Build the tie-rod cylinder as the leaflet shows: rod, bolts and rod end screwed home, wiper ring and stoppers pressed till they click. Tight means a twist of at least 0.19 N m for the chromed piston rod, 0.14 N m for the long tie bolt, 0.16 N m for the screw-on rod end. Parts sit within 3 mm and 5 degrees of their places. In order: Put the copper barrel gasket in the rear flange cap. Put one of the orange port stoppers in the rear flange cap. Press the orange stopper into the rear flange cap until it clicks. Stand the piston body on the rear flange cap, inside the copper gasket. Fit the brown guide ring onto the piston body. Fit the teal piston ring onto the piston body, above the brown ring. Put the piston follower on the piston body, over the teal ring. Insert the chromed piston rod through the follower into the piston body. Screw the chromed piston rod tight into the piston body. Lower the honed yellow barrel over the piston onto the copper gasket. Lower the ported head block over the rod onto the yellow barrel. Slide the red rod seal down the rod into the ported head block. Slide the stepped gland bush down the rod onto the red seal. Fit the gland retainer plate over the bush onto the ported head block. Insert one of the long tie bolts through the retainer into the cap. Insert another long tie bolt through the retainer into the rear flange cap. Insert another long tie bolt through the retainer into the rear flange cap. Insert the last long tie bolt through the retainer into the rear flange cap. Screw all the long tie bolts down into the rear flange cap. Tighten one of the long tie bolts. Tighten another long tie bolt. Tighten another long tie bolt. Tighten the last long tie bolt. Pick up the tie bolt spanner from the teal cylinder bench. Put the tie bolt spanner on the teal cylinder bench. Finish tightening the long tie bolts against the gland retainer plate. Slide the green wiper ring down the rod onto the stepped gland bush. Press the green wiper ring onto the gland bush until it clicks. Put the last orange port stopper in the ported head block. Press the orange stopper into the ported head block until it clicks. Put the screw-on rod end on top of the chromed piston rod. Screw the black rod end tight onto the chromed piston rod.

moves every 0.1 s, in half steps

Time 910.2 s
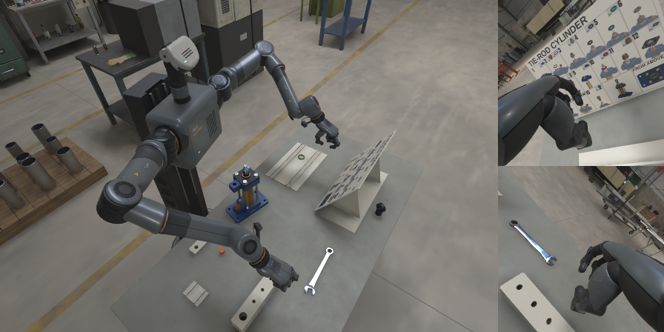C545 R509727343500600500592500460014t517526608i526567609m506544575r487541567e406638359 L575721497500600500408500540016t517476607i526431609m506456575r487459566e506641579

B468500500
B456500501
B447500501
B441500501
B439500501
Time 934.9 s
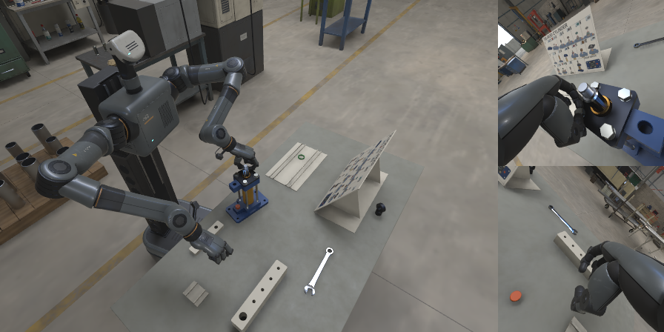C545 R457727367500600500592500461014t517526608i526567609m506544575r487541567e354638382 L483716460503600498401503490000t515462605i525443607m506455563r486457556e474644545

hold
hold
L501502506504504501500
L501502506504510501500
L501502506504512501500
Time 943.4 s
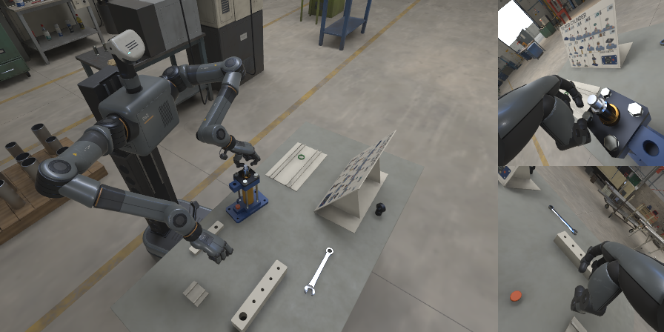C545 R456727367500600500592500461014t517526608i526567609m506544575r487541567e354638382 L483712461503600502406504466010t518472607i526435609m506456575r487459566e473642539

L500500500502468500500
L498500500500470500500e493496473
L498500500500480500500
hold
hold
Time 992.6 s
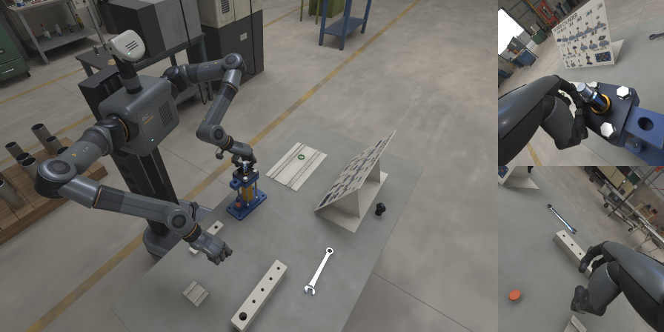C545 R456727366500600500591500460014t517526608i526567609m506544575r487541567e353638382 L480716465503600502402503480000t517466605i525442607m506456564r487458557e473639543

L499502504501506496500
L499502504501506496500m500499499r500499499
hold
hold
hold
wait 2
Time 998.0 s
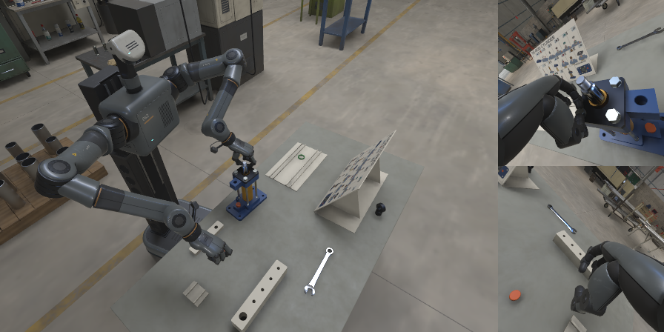C545 R456727366500600500591500460014t517526608i526567609m506544575r487541567e353638382 L481717465504600499401504513000t517464605i525444607m506455563r486457556e473638553

hold
hold
hold
hold
L496500499504508499500
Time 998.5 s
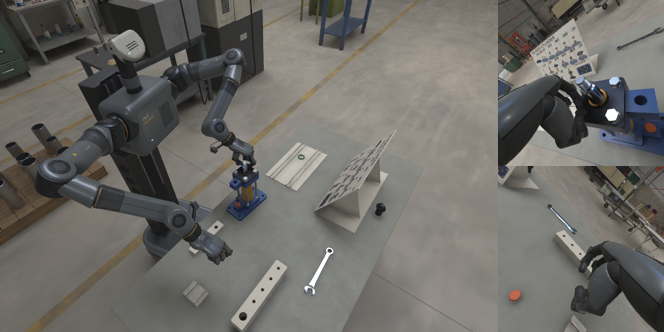C545 R456727366500600500591500460014t517526608i526567609m506544575r487541567e353638382 L481717465504600499401504513000t517464605i525444607m506455563r486457556e473638553

L496500499504512499500
L496500499506512501500
L494500499506512501500
L496500499504514499500
L496500499504514499500
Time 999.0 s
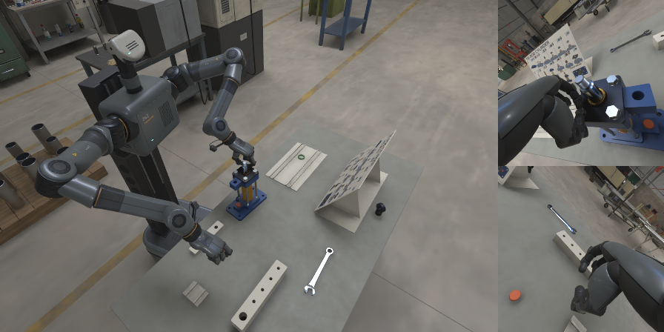C545 R456727366500600500591500460014t517526608i526567609m506544575r487541567e353638382 L481717465504600499403504523000t517464605i525444607m506455563r486457556e473638556

hold
hold
hold
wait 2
Li499512494m500500501r500500501
L493498497504496499500t501495499i500504498m500501503r500501503
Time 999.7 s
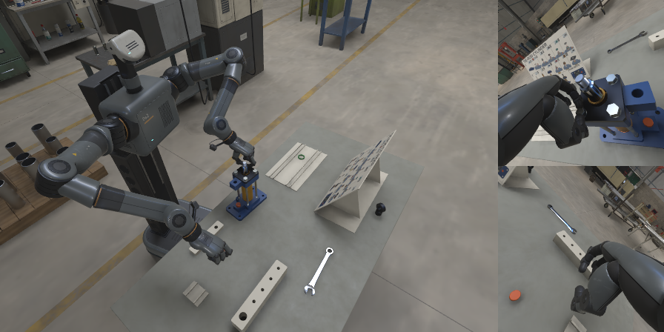C545 R456727366500600500591500460014t517526608i526567609m506544575r487541567e353638382 L481716466503600499403503525000t518465605i525444607m506455563r486457556e473638557

L493496497504490499500t500502501i500498501m500501505r500501505
L495492497504488497500t500506502i501495502m500501505r500501505
L495488497504484497500t499507502i500494502m500500505r500501505
L495482497504480497500m500500505r500501504e496486470
L497482496502474498500t500502501m500500504r500501503
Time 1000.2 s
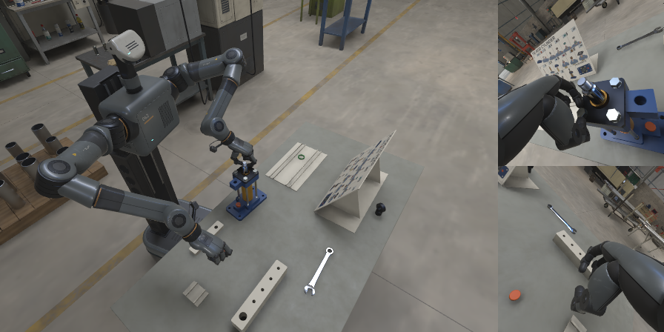C545 R456727366500600500591500460014t517526608i526567609m506544575r487541567e353638382 L480715465503600500401503513008t517470607i525436609m506456570r487459563e473637552

L500484498502470500500m500500503r500501503
R502500502 L500488502502466500500m500500502
L500492502500464500500m500500502
L498496500500464498500
L498500500502466498500
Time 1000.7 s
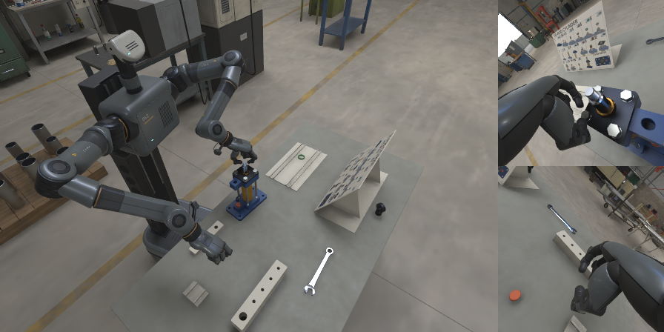C545 R456727366500600500591500460014t517526608i526567609m506544575r487541567e353638382 L480712465504600502402504479009t517472607i526436609m506456575r487460566e473637544

L498502500502466500500e495502466
L498500498500464500500
R500500498 L498498498500466500500
L498500498500466500500e492494469
L498500498500466500500e485476462
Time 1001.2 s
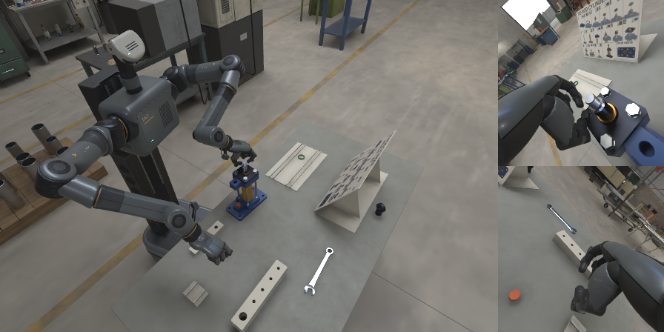C545 R456727366500600500591500460014t517526608i526567609m506544575r487541567e353638382 L480712465504600503413505452009t517472607i526436609m506456575r487460566e471637536

L498498498502466498500e483474463
R498500500 L498500500502468498500e483480467
L500500500500480500500
hold
L500500502500498500500
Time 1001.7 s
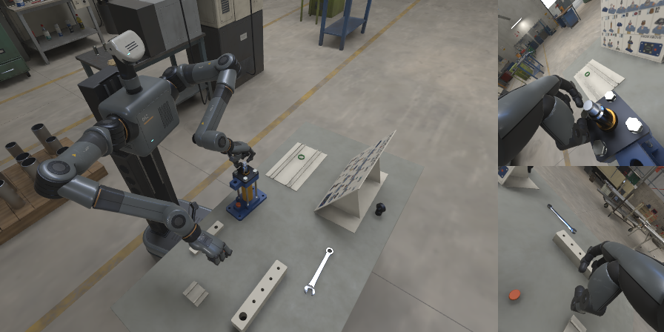C545 R456727366500600500591500460014t517526608i526567609m506544575r487541567e353638382 L479712465504600505428506431009t517472607i526436609m506456575r487460566e469633529

L500500502
hold
hold
L500504500499496504500e498492498
L500508500495492507500e495488497
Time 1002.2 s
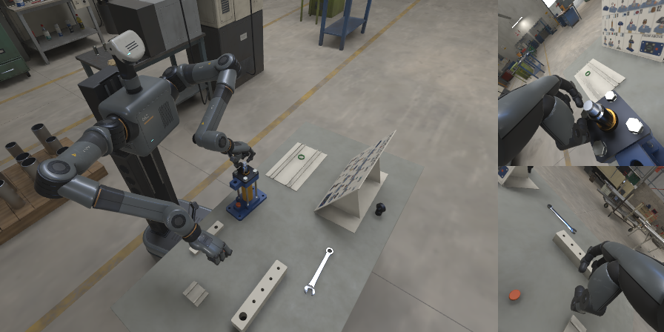C545 R456727366500600500591500460014t517526608i526567609m506544575r487541567e353638382 L479712465503600505428506430009t517472607i526436609m506456575r487460566e468633529

L500510500497490505500e495492495
L500512502500490500500e494494491
L500510500500494500500
L500506500500496500500
L500506502
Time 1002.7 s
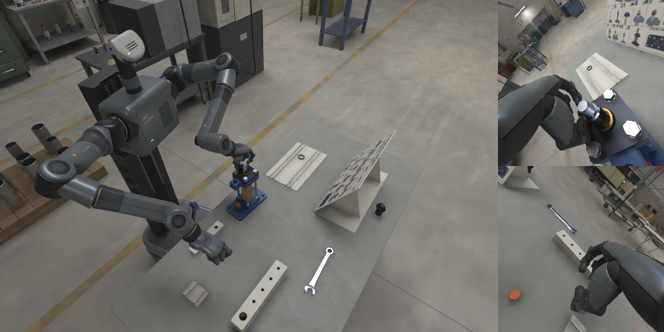C545 R456727366500600500591500460014t517526608i526567609m506544575r487541567e353638382 L479715465500600503434503425009t517472607i526436609m506456575r487460566e467632527

hold
L498504500
hold
hold
L500500500
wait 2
L500498498496500499500t500495500i500505500
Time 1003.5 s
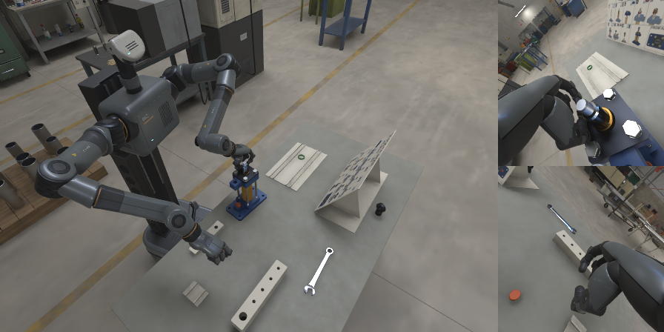C545 R456727366500600500591500460014t517526608i526567609m506544575r487541567e353638382 L479716465500600503434503425009t517472607i526435609m506456575r487460566e467632527

L501496496494500499500
Lt500496500i500505500
L500502498498500500500i500500499
L497506496
Lt500498500
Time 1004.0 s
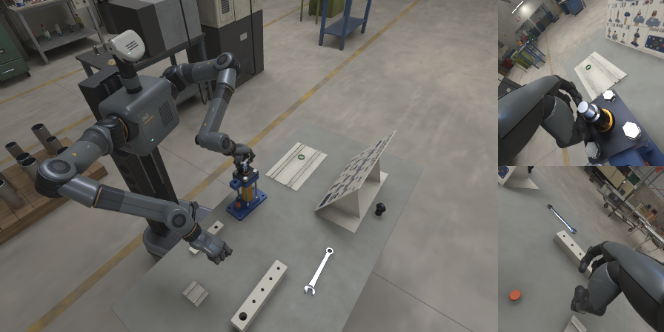C545 R456727366500600500591500460014t517526608i526567609m506544575r487541567e353638382 L479715465501600500435501424004t518467607i525436609m506456575r487460566e468632528

R500500500 L500504498t500498500
Lt500497500i500500501
L500502500t500497500
hold
Li500501500
Lt500498500
hold
Lt500498500
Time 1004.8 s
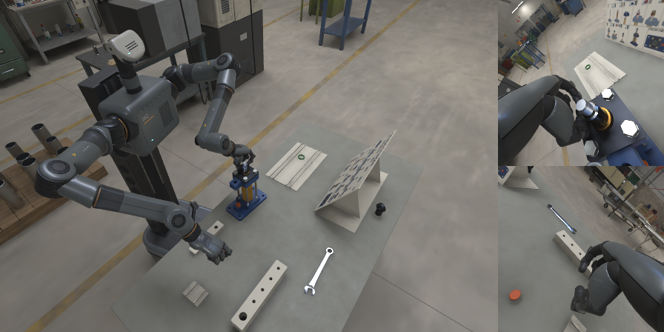C545 R456727366500600500591500460014t517526608i526567609m506544575r487541567e353638382 L479716465501600500434501425003t517464608i526434610m506456575r487460566e468632528

R502500500 L500502502
Lt500498500
hold
R500500502 L502502502500502500500
L502502502500506500500t501499498i500504498
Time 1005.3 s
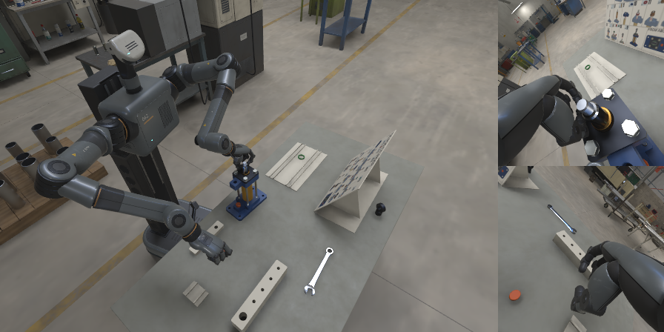C545 R456727366500600500591500460014t517526608i526567609m506544575r487541567e353638382 L479716465501600500434501425002t517464608i526435610m506456575r487460566e468632528

L502502502500508500500t501495496i499508496m500500497r500500498
L500502502500508500500t501490494i499511494r500500497
R500500498 L500502500500508500500m500500497
L500504498500508502500m500500497r500500497
L502510500500508502500t502491497i499509497m500500497r500500497
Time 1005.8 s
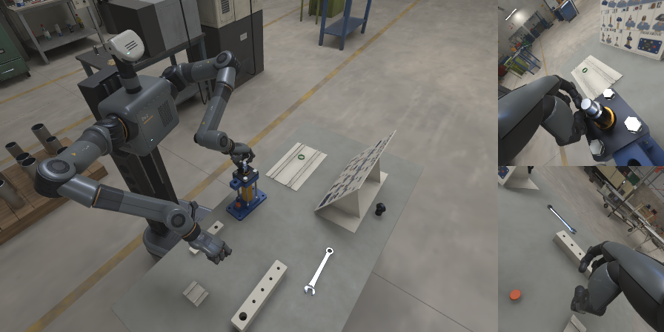C545 R455727366500600500591500460014t517526608i526567609m506544575r487541567e353638382 L479715465501600500428501430000t518458603i525443604m506456571r487460563e468631530

L502512500500510502500t501496499m500500497
L502510500t501497501i500503501m500500497r500500497
Li500503501m500500497
Lt501496501m500500497r500499497
Li500504500m500500497
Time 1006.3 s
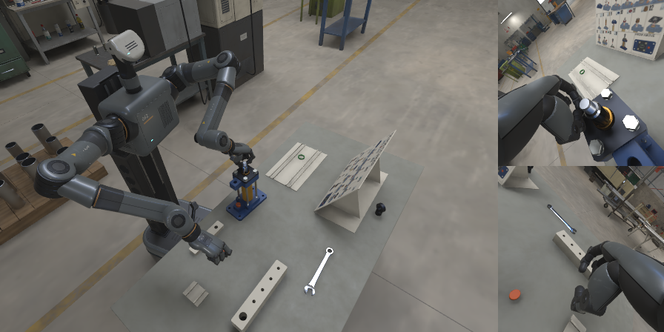C545 R455727366500600500591500460014t517526608i526567609m506544575r487541567e353638382 L480715465501600499426500433000t517455603i525446604m506456566r487460559e468631531

Lt502495499i500505499
Lt502495499m500499498r500499499
R502500502 Li500505499
Lt501504504i500500504m500500511r500501509
L501512504t503508505i500498504m500501508r500501507
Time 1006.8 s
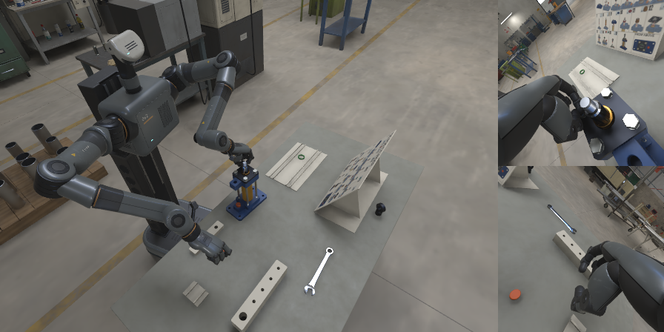C545 R455727366500600500591500460014t517526608i526567609m506544575r487541567e353638382 L479714465501600499426501433000t514453603i524450605m506456566r487459559e468631530

L503506504t503515505i501490504m500500506
R504502499 L503496504502500502500t503517503i501486502m500500503r500500503
L503488504m500500503
L500482502
R498498500 L499484504500504498500t500502500
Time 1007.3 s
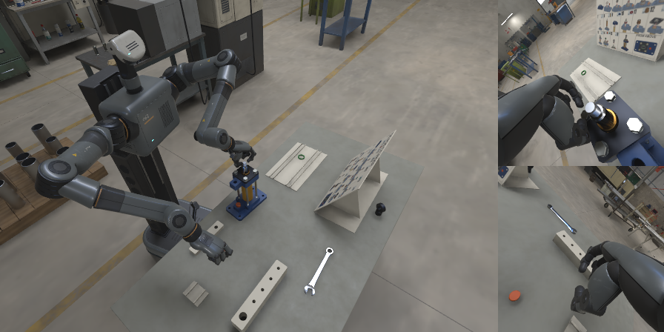C545 R456727366500600500591500460014t517526608i526567609m506544575r487541567e353638382 L480712465501600500426501433010t517473608i526435609m506456575r487460566e468629532

L500490510499508496500
L505494513499512494500
L507496513499516494500
L509496515498518492500
L509494515498520490500e499484527
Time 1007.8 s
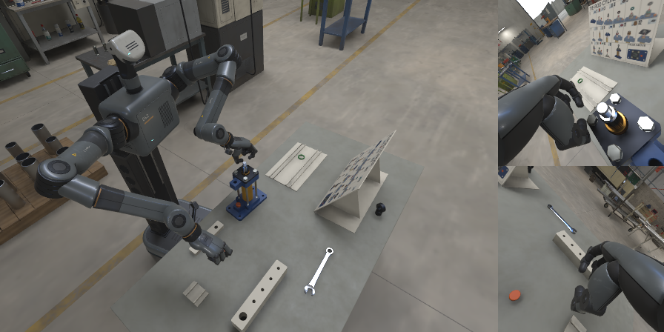C545 R456727366500600500591500460014t517526608i526567609m506544575r487541567e353638382 L481710469507600498417505444010t517472608i526435609m506456575r487460566e468627537

L511494516498522490500e499484529
L511496516498524490500e500486531
L513500516496524489500
L515502513496526489500
L515504513498526488500
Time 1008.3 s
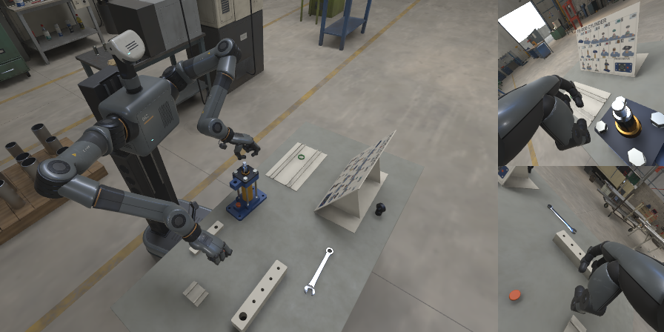C545 R456727366500600500591500460014t517526608i526567609m506544575r487541567e353638382 L485710473516598493407513465010t517472608i526435609m506456575r487460566e468624545

L516506511498528488500
L516510509497528486500
L516514507497528486500
L518518507495528487500
L515522505496528489500
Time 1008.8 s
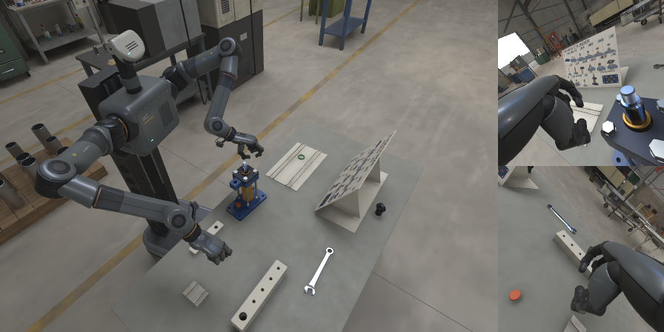C545 R456727366500600500591500460014t517526608i526567609m506544575r487541567e353638382 L490713474525596485403524490010t517472608i526435609m506456575r487460566e469626554

L515526503498528488500e511532535
L515528501498528488500e514546538
L514532499496526489500e514552538
L512534500496526489500e509552535
L510536498498524488500e508554533
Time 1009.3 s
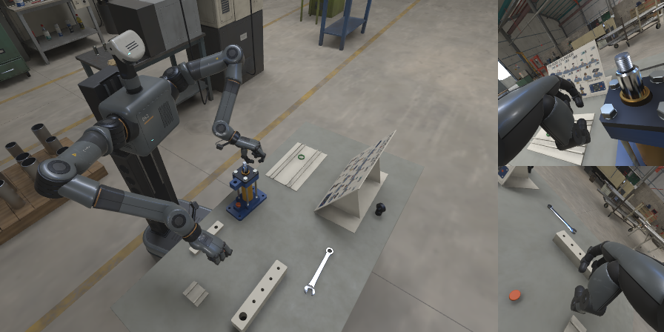C545 R456727366500600500591500460014t517526608i526567609m506544575r487541567e353638382 L494721474530592477407534514010t517472608i526435609m506456575r487460566e472637563

L510536498498522490500e505548524
L507536497496520491500e504542522
L506536497497518493500e504540520
L504532497497516493500e501538518
L504530497497514494500e500530508
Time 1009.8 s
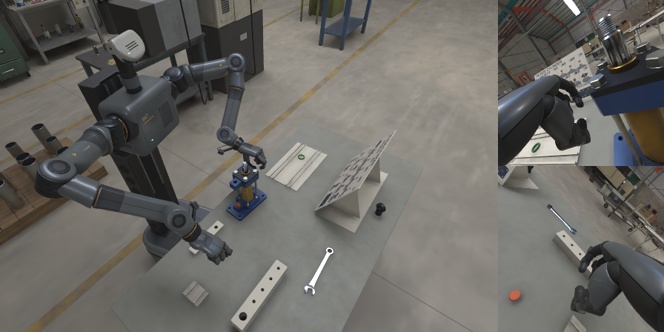C545 R456727366500600500591500460014t517526608i526567609m506544575r487541567e353638382 L495731473533589469414542528010t517472608i526435609m506456575r487460566e473649569

L502520498499510496500e500514502
L500506498
hold
hold
L500498500
L500486502500498502500
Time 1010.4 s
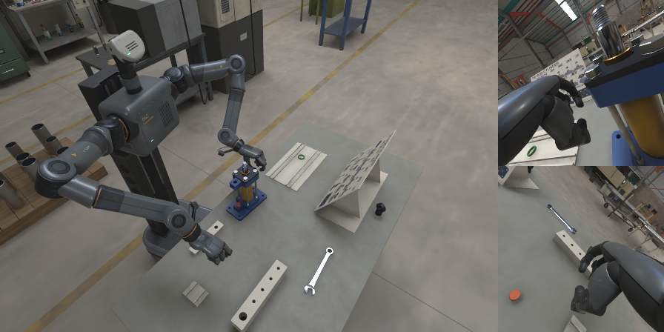C545 R456727366500600500591500460014t517526608i526567609m506544575r487541567e353638382 L495732472533589468415543531010t517472608i526435609m506456575r487460566e473651569

L499474504503496504500
L497464505503494506500
L495460505503492507500
L494458503506492509500e494462501
L493456503508492509500
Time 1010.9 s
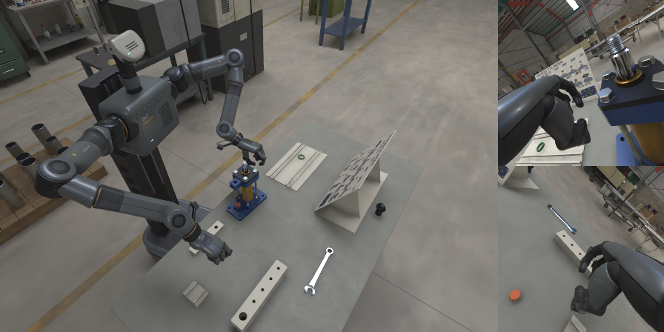C545 R456727366500600500591500460014t517526608i526567609m506544575r487541567e353638382 L494723474529592473411537527010t517472608i526435609m506456575r487460566e472644571

L490456502508490509500
L486460501506490509500
L484462499508488511500
L483466497508488511500
L482472493508490511500e496470478
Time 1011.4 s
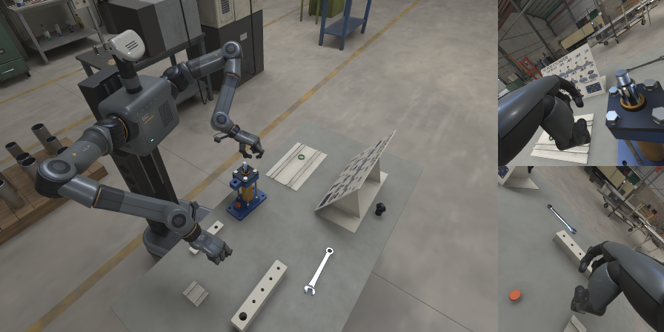C545 R456727366500600500591500460014t517526608i526567609m506544575r487541567e353638382 L490712474523596481406526520010t517472608i526435609m506456575r487460566e470636570

L482478491508488511500
L480484490508488511500
L479488488508490511500
L483494485508490511500
L483498485508488511500
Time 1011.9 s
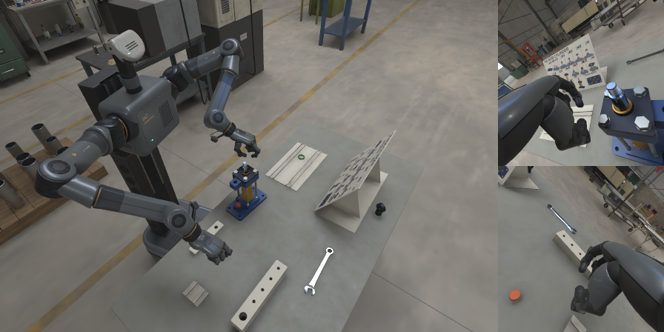C545 R456727366500600500591500460014t517526608i526567609m506544575r487541567e353638382 L486709472515598489402516513010t517472608i526435609m506456575r487460566e470630562

L485502485506490509500
L486506482506492509500
L488508482506492509500
L489510484505492507500
L491510485503494506500e498498470
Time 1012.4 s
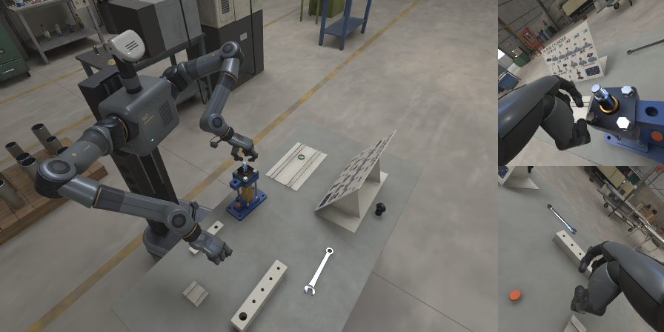C545 R456727366500600500591500460014t517526608i526567609m506544575r487541567e353638382 L481711467506600497400507504010t517472608i526435609m506456575r487460566e471631553

L491508487503496506500
L495504493
hold
hold
hold
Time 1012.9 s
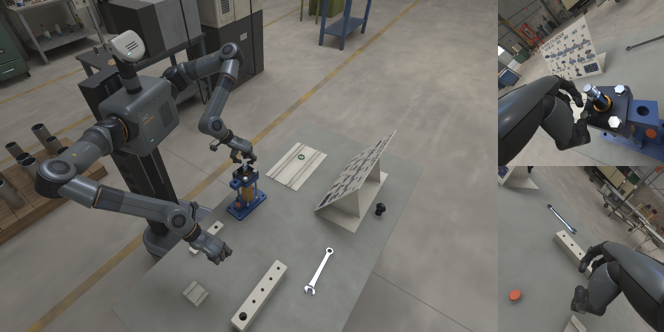C545 R456727366500600500591500460014t517526608i526567609m506544575r487541567e353638382 L480712465504600498400504502010t517472608i526435609m506456575r487460566e471630550

hold
L502504502500498500500
L502508502
L502510502500498500500
L502512500500498500500
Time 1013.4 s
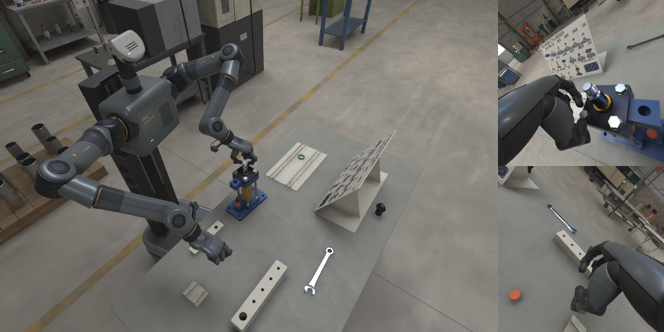C545 R456727366500600500591500460014t517526608i526567609m506544575r487541567e353638382 L481713466504600498400504501010t517472608i526435609m506456575r487460566e471631549

L500512500
L498508500
L500506500
L500504500
hold
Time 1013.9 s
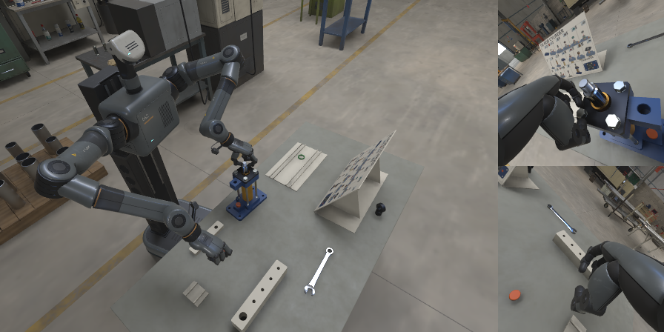C545 R456727366500600500591500460014t517526608i526567609m506544575r487541567e353638382 L481716465504600499400504500010t517472608i526435609m506456575r487460566e472632549

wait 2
Lt500495500i499505500
hold
L500500502i499505500
Li499505500
L498502502i499505500
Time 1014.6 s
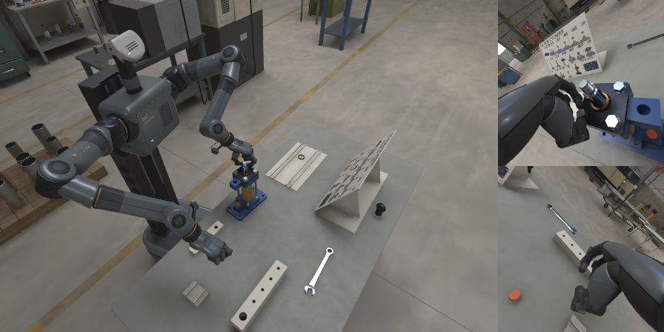C545 R456727366500600500591500460014t517526608i526567609m506544575r487541567e353638382 L481715465504600498400504500004t517469608i525439609m506456575r487460566e472632549

Lt501498500i500506500
Lt501497500i500501499
L499508504t501496500
L499512504t500496500
R502500502 L499512506t501499499i500504498
